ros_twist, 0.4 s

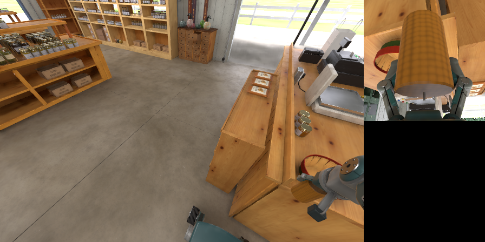R 338 -86 1056, 35 -9 -93, 27 96 1, 51. Base. Head 30 45. Camera 11 194 1486, 61 35 -71, 50 -87 0

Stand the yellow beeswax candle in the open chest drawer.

twist: {linear: {x: 0.000, y: 0.004, z: 0.000}, angular: {x: -0.01, y: 0.00, z: 0.00}}
gripper: {position: 0.043}
cmd_vel: {linear: {x: -0.021, y: 0.308}, angular: {z: 0.012}}
head: {pan: 0.00, tilt: 0.00}
